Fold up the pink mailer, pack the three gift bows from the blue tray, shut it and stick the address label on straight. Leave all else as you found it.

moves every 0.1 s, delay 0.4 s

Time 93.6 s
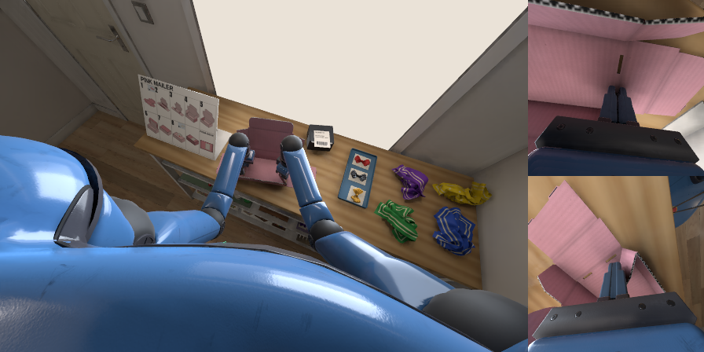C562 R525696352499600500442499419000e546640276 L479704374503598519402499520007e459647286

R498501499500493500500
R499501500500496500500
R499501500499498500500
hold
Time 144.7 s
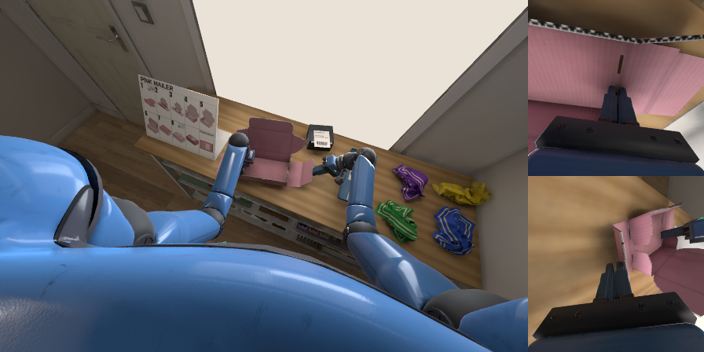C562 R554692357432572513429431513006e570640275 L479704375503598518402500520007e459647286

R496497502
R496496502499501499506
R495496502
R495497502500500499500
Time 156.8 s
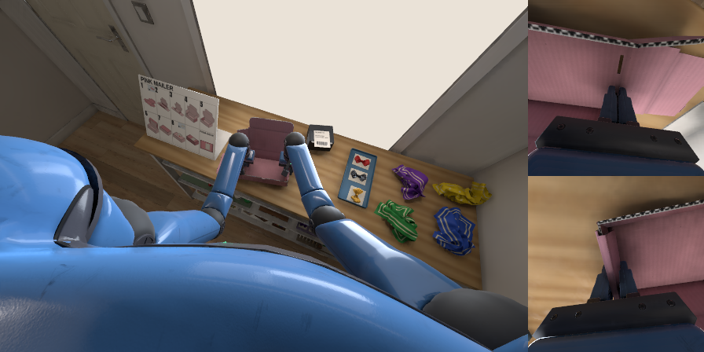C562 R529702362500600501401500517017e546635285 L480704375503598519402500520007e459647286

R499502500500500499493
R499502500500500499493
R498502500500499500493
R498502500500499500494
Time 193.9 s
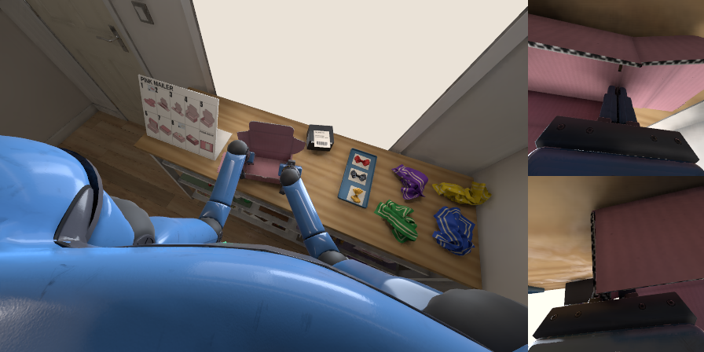C562 R532700371512572568402500518014e550648256 L481703378507593536402500518007e458649279

R501512500
R501512500
R501513501
R501514501
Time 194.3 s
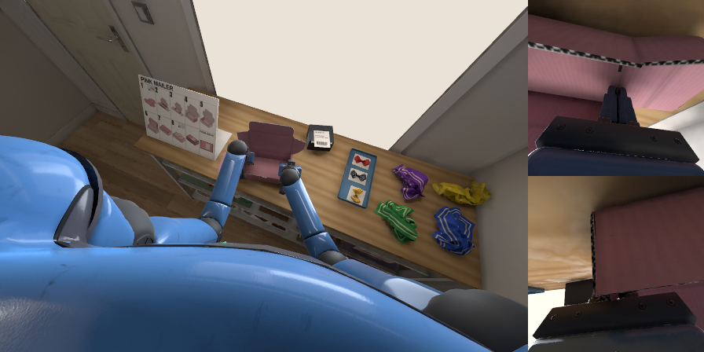C562 R532700371512572568402500518014e550648256 L481703378507593536402500518007e457649279

R501514501
R501515500
R501516500
hold
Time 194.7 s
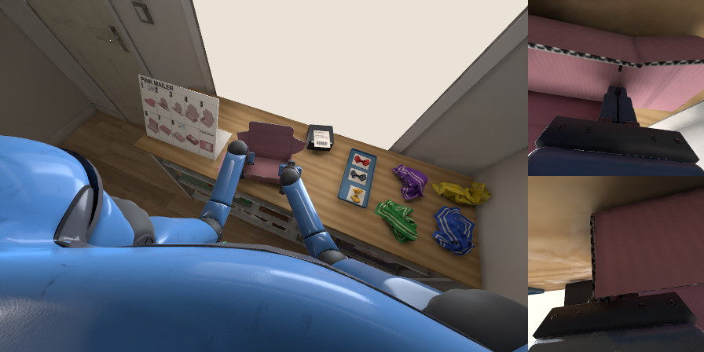C562 R532701371512573568402500517014e550648257 L481703378507593536402500518007e458649280

R502517500
hold
hold
R502517501
hold
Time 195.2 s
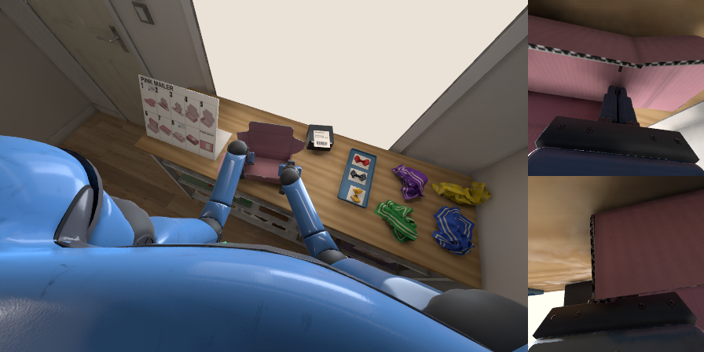C562 R532701371511573567401500517014e550648257 L481703378507593536402500517007e457649280

hold
hold
hold
hold
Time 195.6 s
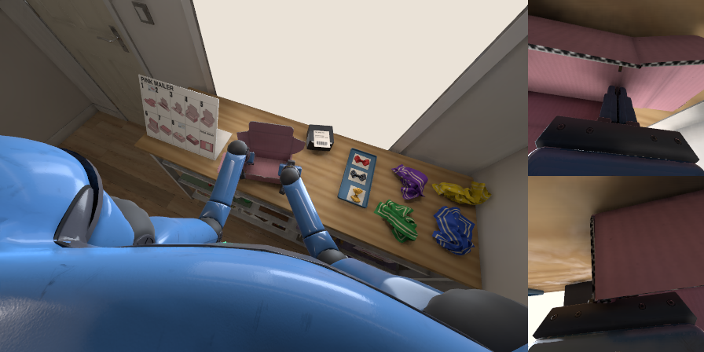C562 R532701371511574567401500517014e550648258 L481703378507593536402500517007e458649280

hold
R502516501503500499495 L500502503500500500513
hold
hold
hold
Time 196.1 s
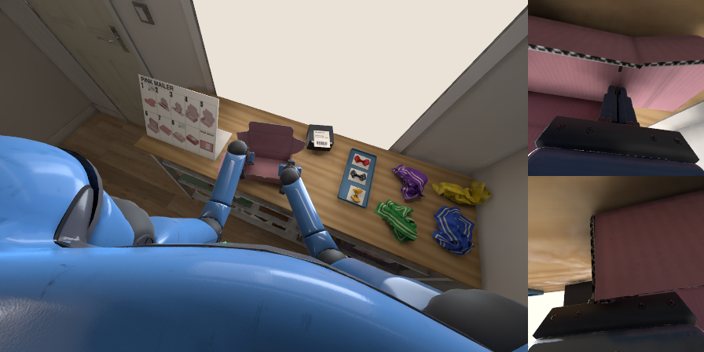C562 R532701371511574567401500517014e550648258 L481703378507593536402500517007e458649280

hold
hold
hold
R502515501
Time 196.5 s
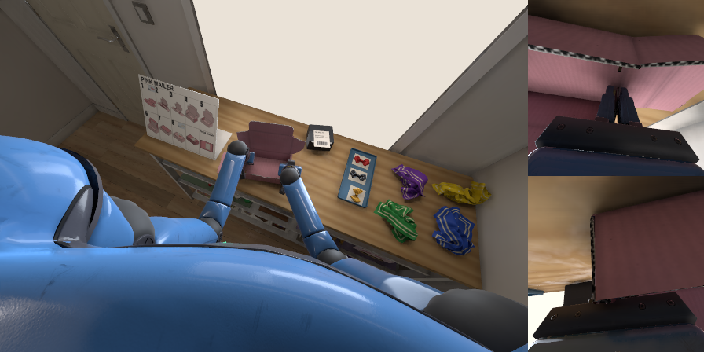C562 R532701371511574567401500517013e550648258 L481703378507593536402500517020e458649280

R502513501
hold
R502511501 L500501502
R502509501
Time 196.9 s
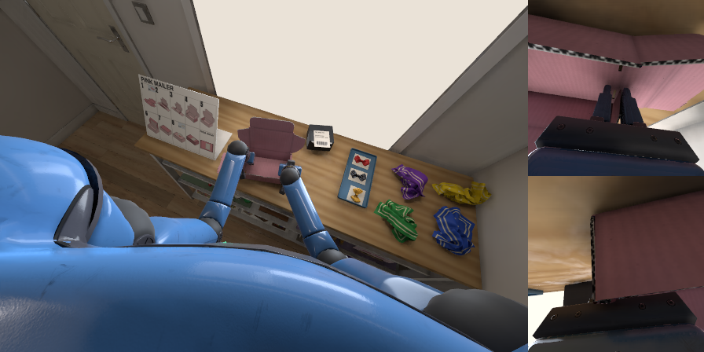C562 R532701371511574567401500517013e550648258 L481703378507593536402500517020e458649280

R502507501 L500499501499500500504
R502505501 L500495500498500500500
R502503501 L499489499497500501503
L499482497496499501500
L499476496496499501500
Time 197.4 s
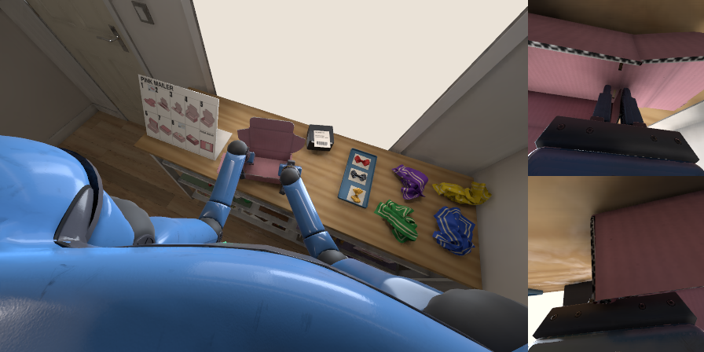C562 R532701371511574567401500517013e550648256 L481703377507593536402500517020e458649279

R501503501 L499473495496500501500
L499476495496500501503
R502503501 L499482495496498500500
R503503501 L499489494496496500505
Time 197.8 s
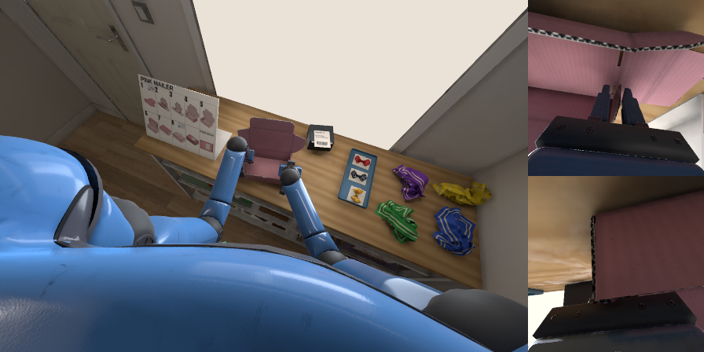C562 R532701370512573567401500517013e550648256 L480698376506595532401500517024e458648280

R504503500 L499494493496492499500
R505504500 L500496493497489499500
R507504500 L500497492497488499500
R509504499502498499500 L500498491497488498503
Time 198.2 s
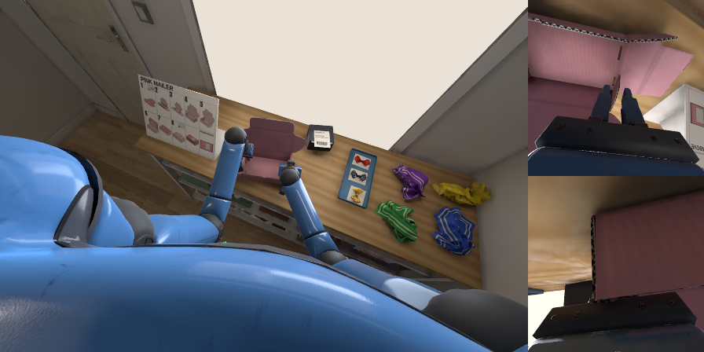C562 R532701370512573567401500517013e550648256 L480687374505596527401501516025e458648282

R509504499 L501498491497488498500
R509503499 L501498490497488498500
R510503498502498499500 L500498489498488498500
R510503498 L500499489498488499503
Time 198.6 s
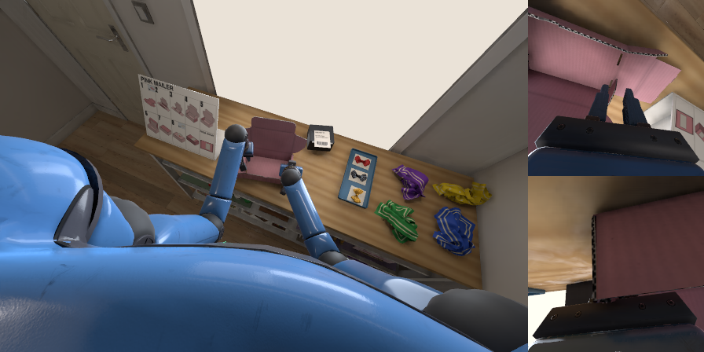C562 R534701370512573567402500518013e551648255 L479685370503597523400502501028e459648282

R511503498502498500500 L501499489497488499500
R512503498 L502499488497488498500
R512503498502498499500 L502499488497488498500
R512503498502498499500 L502499488497489498503
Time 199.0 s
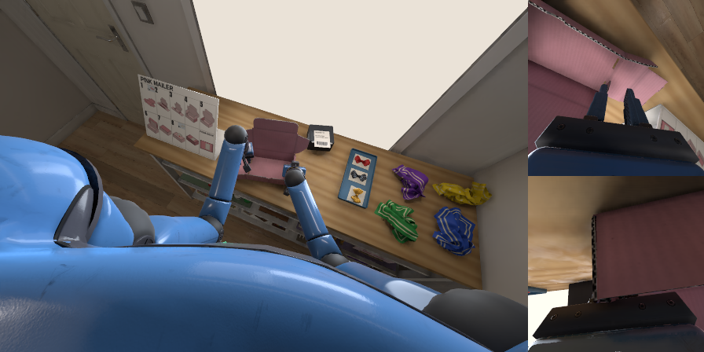C562 R537701369510573567401500515013e552649253 L479684365502598519402506480034e458649279

R512503498 L502499489498488498500
R513503498502498499500 L502500488498488499500
R513504498 L503500488497488499500
R513504498502498500500 L503500488497488498503
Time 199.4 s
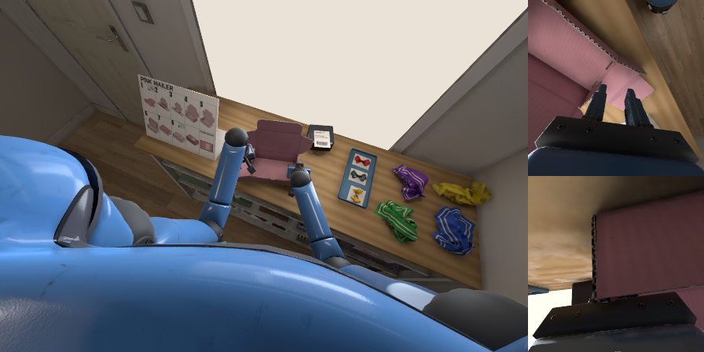C562 R541701368509573568401500514013e554649251 L480683360501599516407507464034e458649277

R513504498502498500500 L503499489497488498500
R513503497502498499500 L503499489498488499500
R512504497502498499500 L504500488498488499500
R512504498502498499500 L505501487498488499504
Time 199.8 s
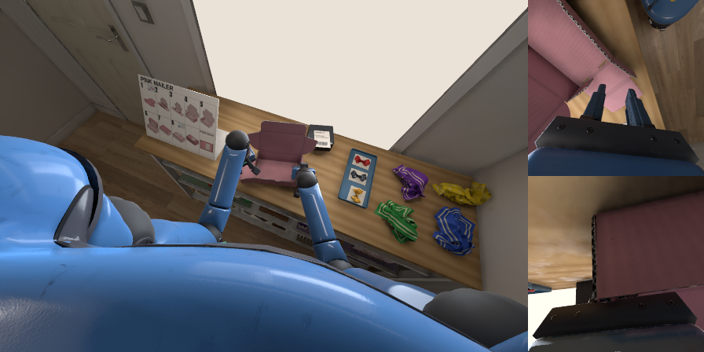C562 R546701368508573568401500512013e555650250 L481683355501599512415507447037e458649275

R513503498502498499500 L506500486498488500500
R513503498502497499500 L508500485498488500500
R512503498 L509501485498488500500
R511503498502498500500 L509501484499488499504
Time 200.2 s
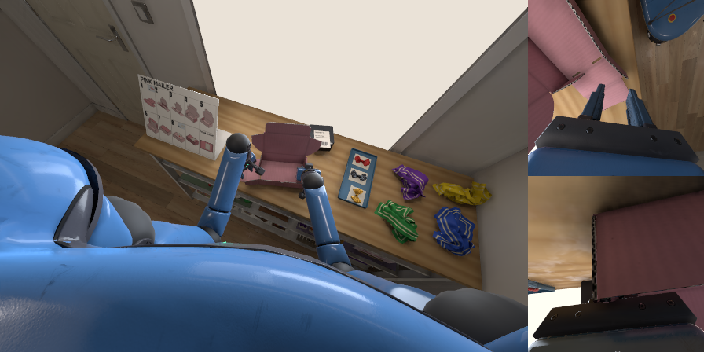C562 R551701366506573568400500509013e556650247 L482683349501600509429507430044e457650271

R510503498 L510501484499488499500
R510503498 L510501484498488500500
R509503498502498499500 L510501485498488500500
R508503499 L510501485498488499504
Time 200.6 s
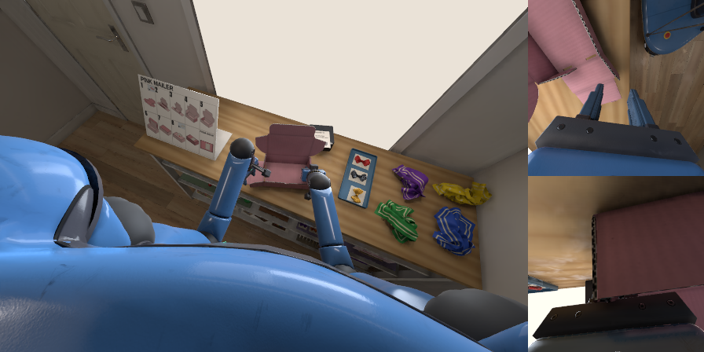C562 R555701365505573568400500507013e557650246 L485683342500600507443505418048e456651267

R507503499 L510501485498488499500
R507503499 L509501486498488499500
R506504499502498500500 L508501488498488500500
R505504500 L508502490498488500503
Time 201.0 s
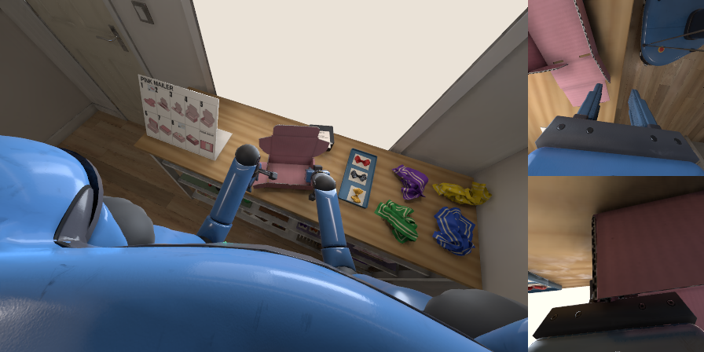C562 R559701365503573568400500505013e558650245 L490683335500600505459504409052e456651264

R504504500 L507502491498487499500
L505502493499488499500
L504503496499489500500
L503505498498490500500
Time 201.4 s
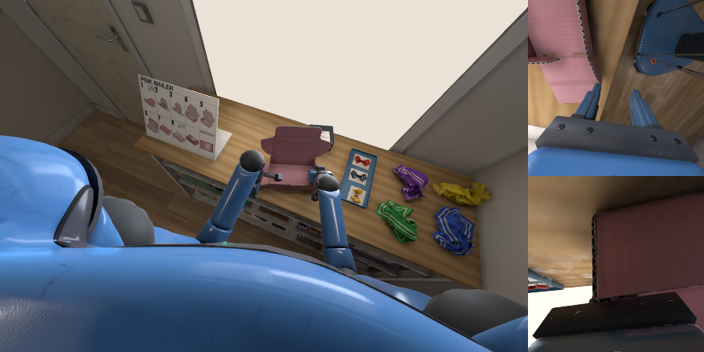C562 R561701364503573568400500504013e558650245 L493684330500600502475502403052e455651263

R502504500 L502510499
R502505500 L501516500500499500505
R502506500 L501518501
R502507500 L501515501
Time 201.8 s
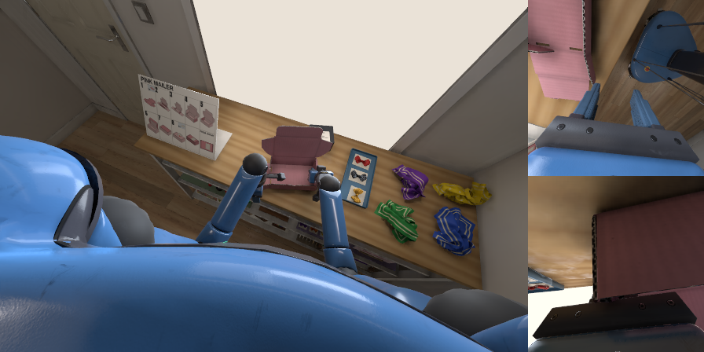C562 R562701364503573568400500504013e558650245 L495685327500600500495500400055e455651262

L501510500
R502508500 L501506501500500500497
hold
hold
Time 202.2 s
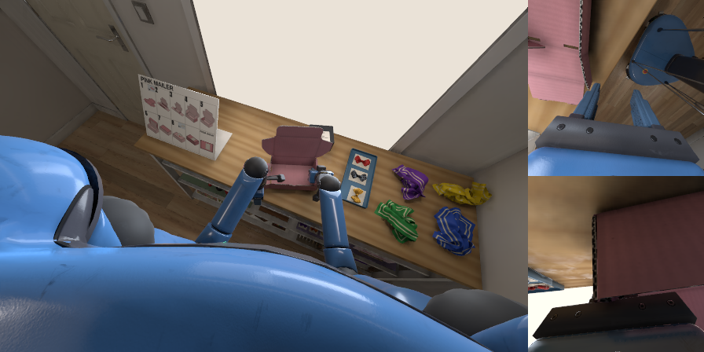C562 R562701364503573568400500504013e558650245 L495691327500600500498500400055e454651261

hold
hold
hold
hold
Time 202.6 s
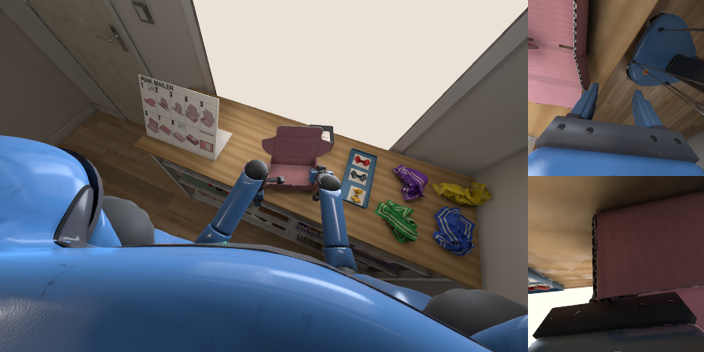C562 R562701364503574567400500504013e558650246 L495694327500600499498499400057e454651260

hold
L502500500
L502499499
L501499499
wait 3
L501500501
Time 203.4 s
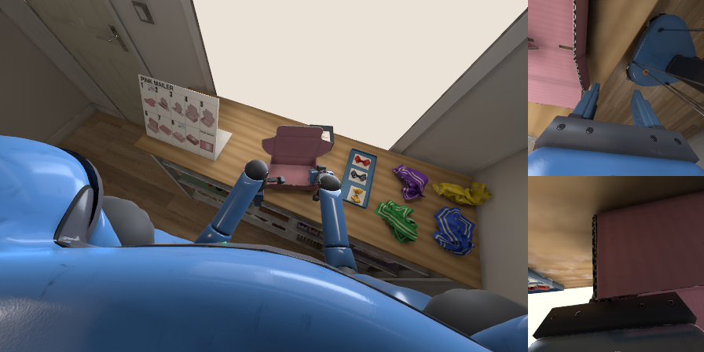C562 R562701364503574567400500504013e558650246 L495693326501600500498500400057e454651260

L501500502
L500500503
L499501504
L499501506
L499501507
L499501506500501500500
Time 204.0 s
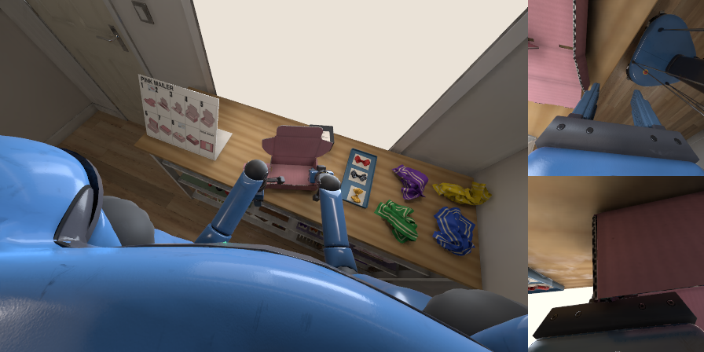C562 R562701364503574567400500504013e558650246 L495693326501600500498500400057e454651260

L500500506
L500500507
L500500507501500500500
L500500506
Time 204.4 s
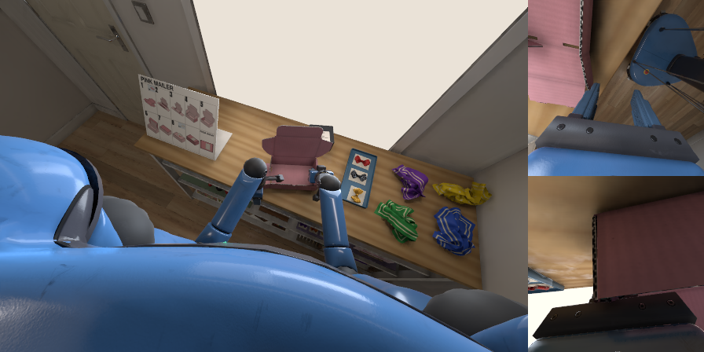C562 R562701364503574567400500504013e558650245 L494694329501600499497499400057e455651261

L499500506
L500501507
L501501507
L501500507
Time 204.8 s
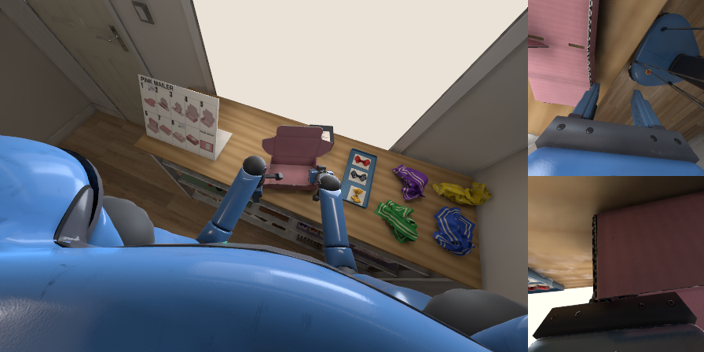C562 R562701364503574567400500504013e558650245 L494694331501600500497500400057e455651262

L501500507
L501500506
L502500506
L503500507
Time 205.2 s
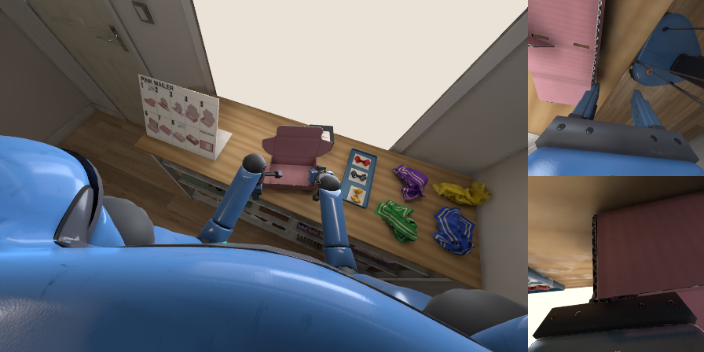C562 R562701364503574567400500504013e558650246 L494694333501600500497500400057e456651264

L503500507
L503501506
L503501506
L503501506
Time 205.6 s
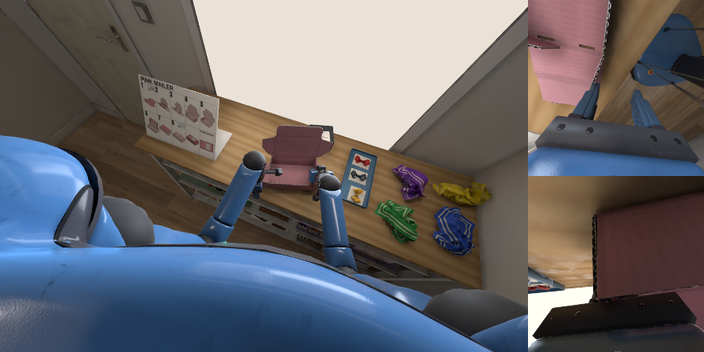C562 R562701364503574567400500505013e558650246 L494694336501600500497500400057e457651267

L504500506
L504500506
L504500506
L504501505
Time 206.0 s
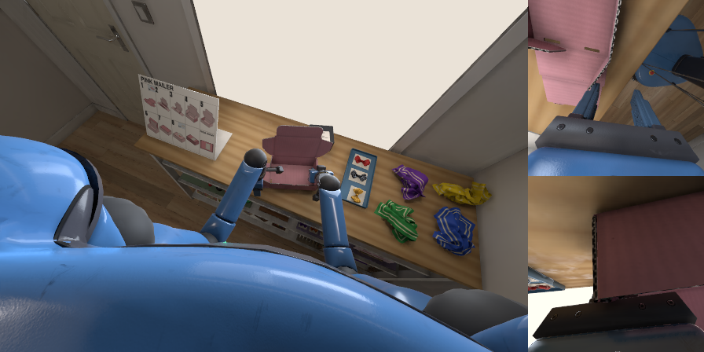C562 R562701364504574567400500505013e558650246 L495694338501600500497500400057e458650268

L505501505
L506501505
L506500504
L506500504
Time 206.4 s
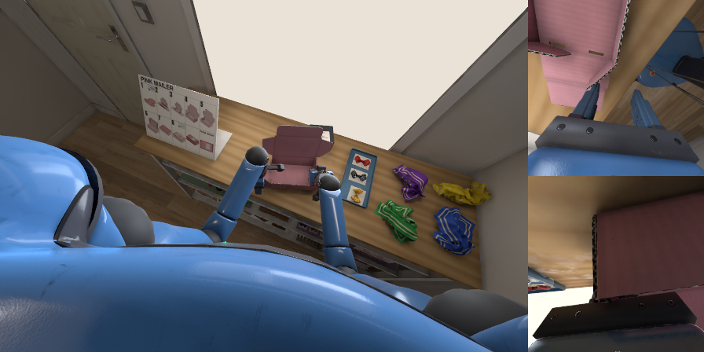C562 R562701364504574567400500505013e558650246 L496694340501600500497500400057e459650271

L506501504
L506501503
L506500503
L506500503
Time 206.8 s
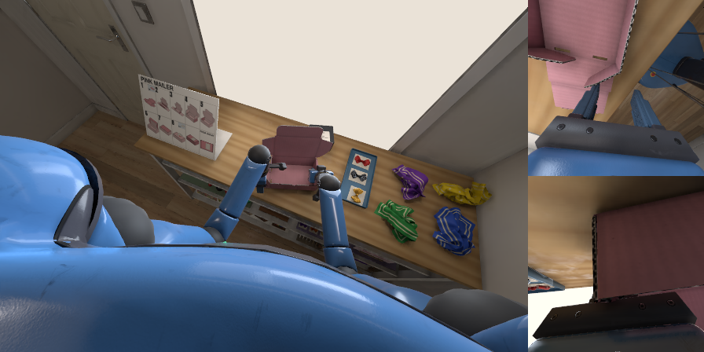C562 R562701364503574567400500505013e558650246 L498694342501600501497501400057e460650272

L507501503
L507501503
L506500502
L507500501
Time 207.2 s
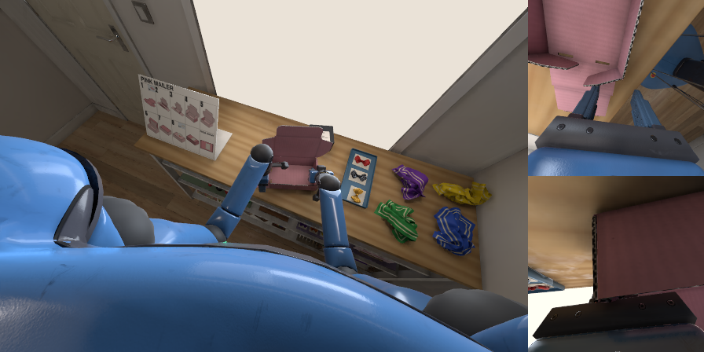C562 R562701364503574567400500504013e558650246 L500694343501600501497501400057e462649274

L507501501
L507501501
L507500500
L507500500
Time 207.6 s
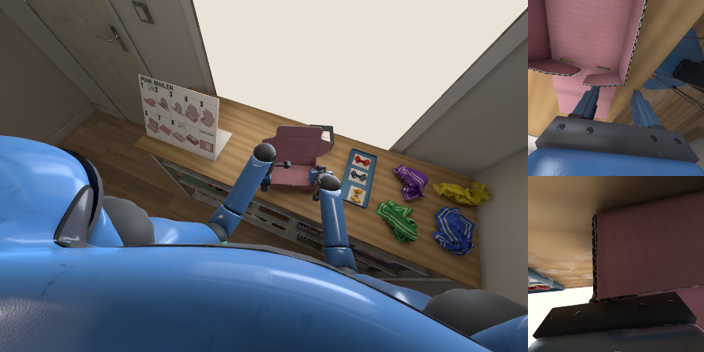C562 R562701364503574567400500504013e558650245 L503694344501600501497501400057e463649275

L507500500
L507501499499500500496
L507501500
L507501500
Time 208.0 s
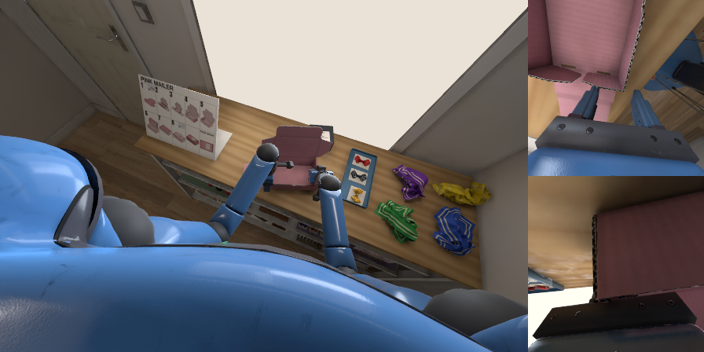C562 R562701364502574567400500504013e558650245 L505694343501600501497501400057e464649276

L507500501500500500490
L507500501500500500496
L507500502
L507500503500500500497
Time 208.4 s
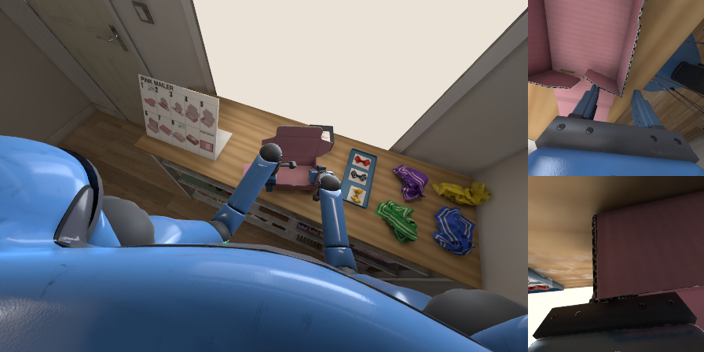C562 R562701364503574567400500504013e558650245 L508694343501600500497500400055e465649277

L506501503
L506501502
L506501501500500500494
L507501502
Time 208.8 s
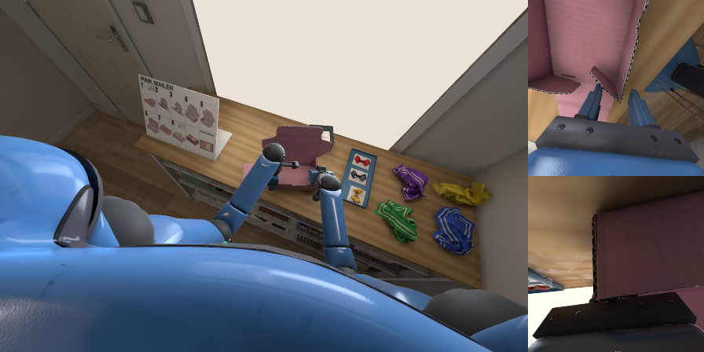C562 R562701364502574567400500504013e558650246 L510694344500600500497500400049e466648278

L507501502500500500489
L506501502
L506501502
L507502501500500500490
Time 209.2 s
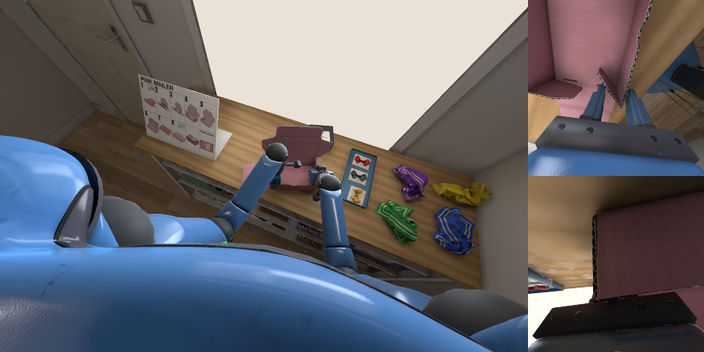C562 R562701364502574567400500504013e558650245 L513694344500600500497500400038e467648279

L506501500
L504501500500500500496
L502501499
L501501500500500500497
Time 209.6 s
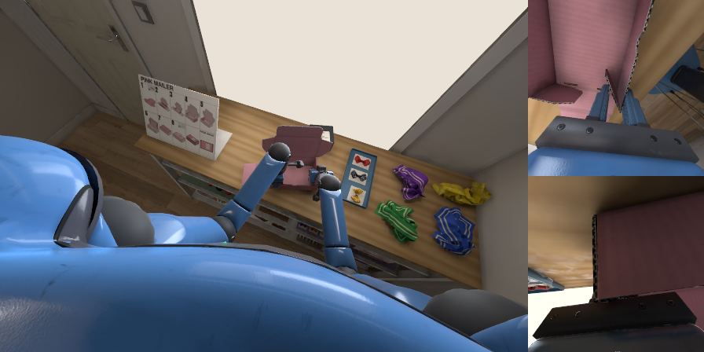C562 R562701364503574567400500504013e558650246 L515694344500600500497500400017e469647280

L501501500
hold
hold
hold
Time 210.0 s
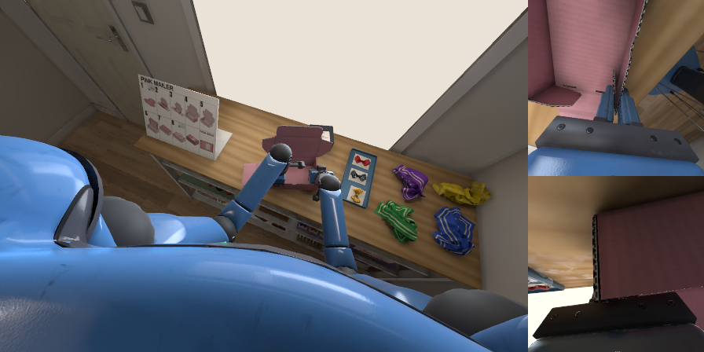C562 R562701364503574567400500504013e558650246 L516694344500600500497500400011e469647280

hold
L501500501499500500505
hold
hold
L501501501500500500497
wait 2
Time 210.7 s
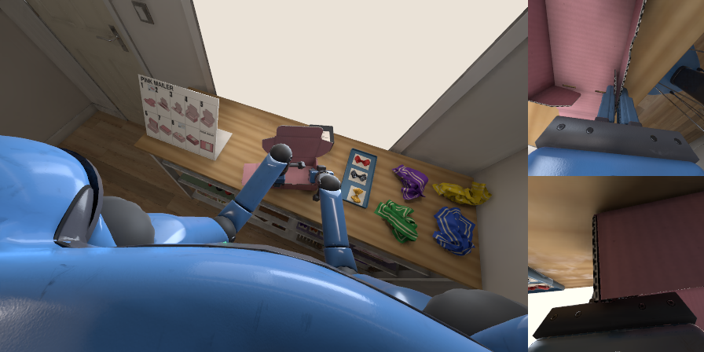C562 R562701364503574567400500504013e558650246 L516694344501600500497500400011e469647280

hold
hold
L500500501500500500497
hold
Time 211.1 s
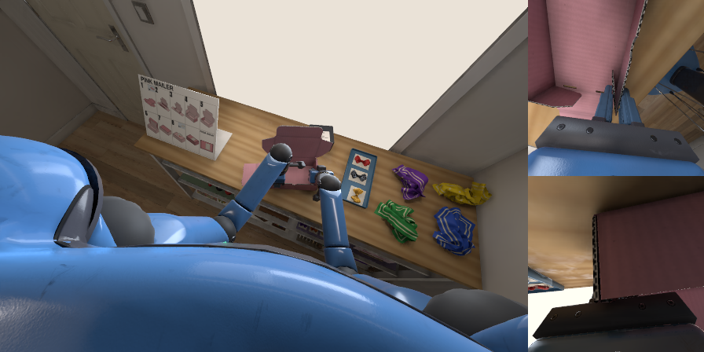C562 R562701364502574567400500504013e558650245 L516694344501600500497500400016e469647280

hold
hold
hold
L501501502500500500506
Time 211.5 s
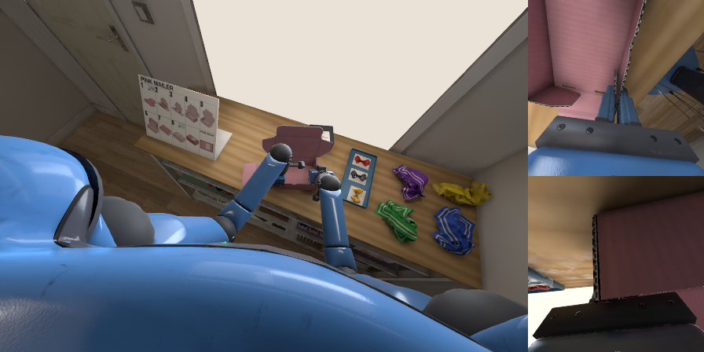C562 R562701364503574567400500504013e558650246 L516694344501600500497500400011e468647280

L501501504500500500519
L501501506
L502501508500501500531
L502500510
L501500511500500501528
L500499511
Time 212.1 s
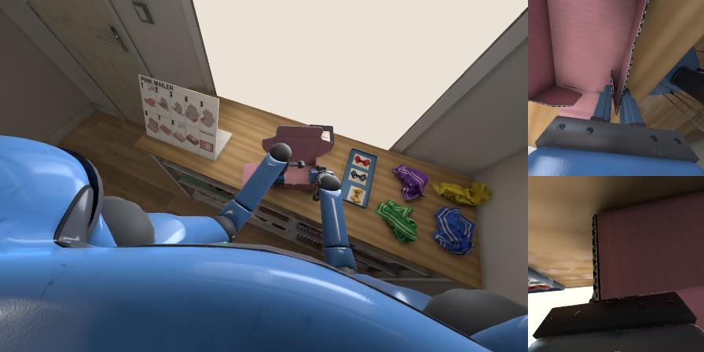C562 R562701364503574568400500504013e558650246 L516694345501600500497500400027e469647280

L500497510500500500513
L499489506500501500500
L498483500500503500500
L496482500500506500500
